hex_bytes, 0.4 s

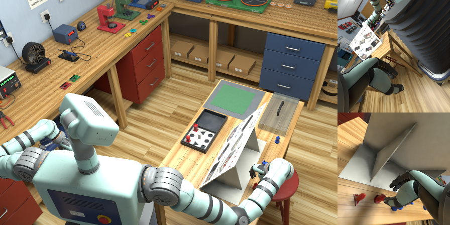R 318 1240 842, 0 100 0, -52 0 86, 27, tips 12 20 105, 18 59 106, 3 59 106. L -527 1208 980, 0 100 0, -97 0 23, 26, tips 12 -20 105, 18 -59 106, 4 -58 105. Base. Camera 1320, -4 69 72, 100 6 0

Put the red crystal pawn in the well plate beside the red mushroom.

8057F88327F680F7F8AC0800800800800800800800800800800800800800800800ACE800800800800800800800800800800800800
